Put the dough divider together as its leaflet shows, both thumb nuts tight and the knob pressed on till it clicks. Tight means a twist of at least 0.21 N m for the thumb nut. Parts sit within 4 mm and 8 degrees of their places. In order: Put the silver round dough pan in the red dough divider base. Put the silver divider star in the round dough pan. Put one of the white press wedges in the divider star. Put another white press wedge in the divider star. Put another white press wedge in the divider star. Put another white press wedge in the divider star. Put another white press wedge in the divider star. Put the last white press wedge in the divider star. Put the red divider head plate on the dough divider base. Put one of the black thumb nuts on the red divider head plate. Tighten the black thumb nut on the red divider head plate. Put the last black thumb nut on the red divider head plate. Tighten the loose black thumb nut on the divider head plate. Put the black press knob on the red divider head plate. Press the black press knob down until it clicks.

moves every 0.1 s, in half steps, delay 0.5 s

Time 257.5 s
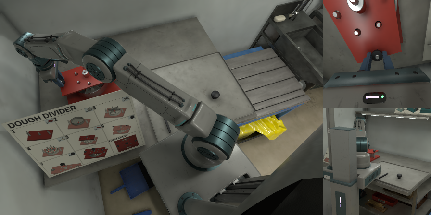C564 R386679367501600500516500401029e463597331

R500500497500508500500
R500500497500512500500
R498500499500516500500
R498500499499516502500
hold
hold
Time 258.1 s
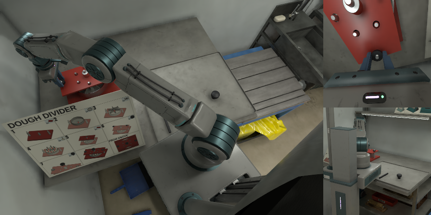C564 R386679367501600500512500401029e463597331

R498500499500508500500
R498500499500514500500
R498500499500516500500
R500500497500514500500
R501500498500510500500
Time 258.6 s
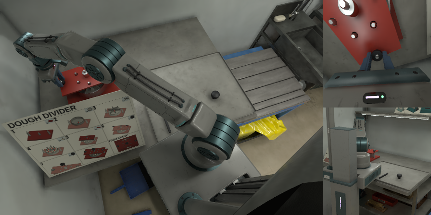C564 R386679367500600500503500400029e463597331

hold
R501500498
hold
hold
R501500498498502499516
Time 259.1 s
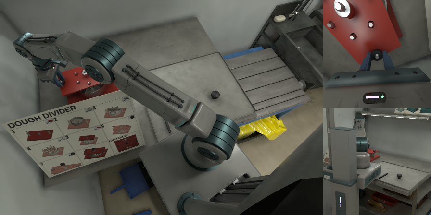C564 R385679367500600500495500400030e463597330

hold
R502498501
hold
hold
hold
hold
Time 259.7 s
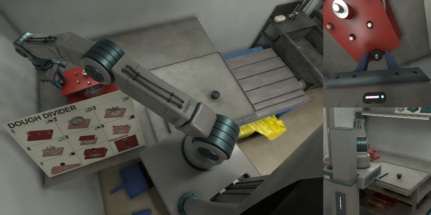C564 R385679367501600500493500400046e463597330

hold
R501484498
R501468498
R501446498
R507438500
R528440506500492500500
R555452513500484500503e548424513
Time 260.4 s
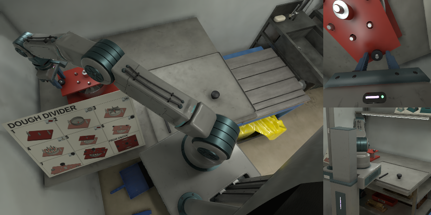C564 R386679367501600500493500400046e463597330

R585470520500476500500
R605488526500472500500
R612496530500470500500
R611498532500468500500
R609500531500468500500
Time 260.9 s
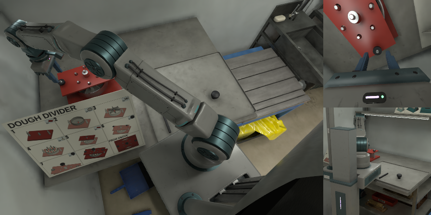C564 R389666368501600500496500400046e466589329

R609502528498470499503
R610502526498470499500
R611504528498468499503e573462516
R611502532500468500500e573468516
R607500534500468500500e569472514
